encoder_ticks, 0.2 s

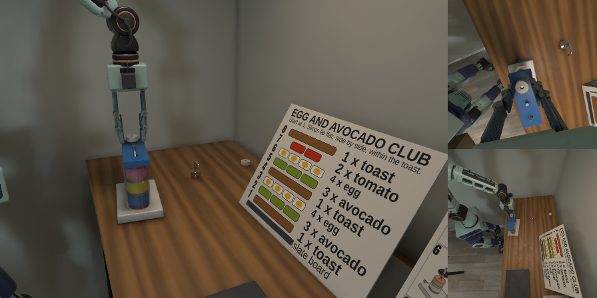R joints 21 11 3 119 -1 50 -80, 402 -119 184, -1 0 -100, 89 -46 -1, 42. Torso joints 405. Base. Camera -56 -887 452, 68 65 -34, 69 -73 1
2284,2177,2085,3405,2038,2614,1141,42,405,0,0,2048

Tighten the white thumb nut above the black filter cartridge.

2319,2177,2125,3406,2026,2614,841,42,405,0,0,2048
